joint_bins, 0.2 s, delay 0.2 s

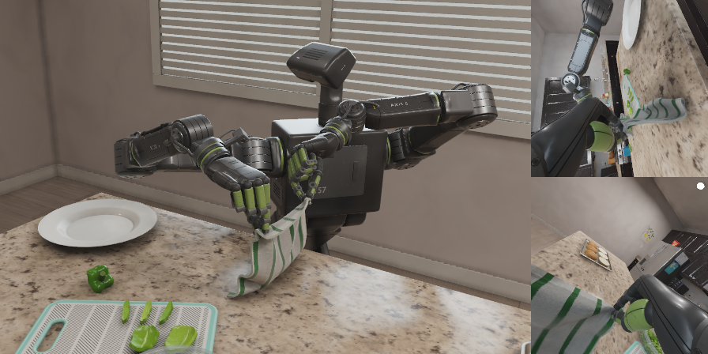R joints 122 77 -95 101 106 -52 -5, 515 -325 157, 36 20 -91, 79 46 41, 0, tips 15 39 124, 16 54 126, 6 45 63, -10 43 56, -22 42 51. L joints 125 7 -90 109 65 -47 13, 387 -192 159, 76 -18 -63, 16 98 -9, 0, tips 14 -43 124, 16 -58 126, 6 -45 63, -10 -43 56, -22 -42 51. Torso joints 282. Camera 1370 -562 571, -90 26 -34, 26 96 3

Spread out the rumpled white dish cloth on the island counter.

123 116 111 127 116 151 139 0 128 128 128 128 128 128 128 128 128 128 128 128 128 128 128 115 140 119 125 142 140 106 0 128 128 128 128 128 128 128 128 128 128 128 128 128 128 128 129
